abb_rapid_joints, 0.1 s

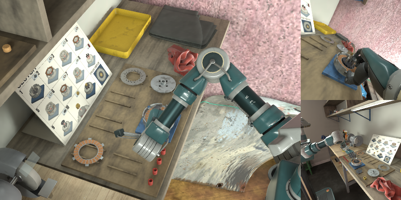R joints 113 29 -134 106 -109 115 -22, 517 -277 76, 11 -50 -86, 2 -86 51, 21, tips 17 22 107, 17 72 108, 7 44 74, -10 41 66, -22 39 60. Torso joints 625. Base. Camera 246 503 1084, 24 -64 -73, -94 -35 0
MoveAbsJ [113.4,29.1,-134.5,106.2,-108.7,114.9,-22.4], vmax, fine, tool0;
g_MoveTo 20.9;
Set_thumb [16.6,21.8,106.9];
Set_index [17.0,71.8,108.2];
Set_middle [6.5,43.6,74.1];
Set_ring [-10.0,40.5,65.6];
Set_little [-21.6,39.2,59.6];
Set_torso [624.6];
Set_base [0.0,0.0,0.0];

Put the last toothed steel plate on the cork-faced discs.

MoveAbsJ [116.6,32.0,-132.4,107.1,-106.8,113.4,-26.4], vmax, fine, tool0;
g_MoveTo 21.1;
Set_thumb [16.6,21.7,106.9];
Set_index [17.0,71.9,108.1];
Set_middle [6.5,43.7,73.7];
Set_ring [-10.0,39.9,66.2];
Set_little [-21.3,39.2,59.7];
Set_base [0.1,0.1,0.0];
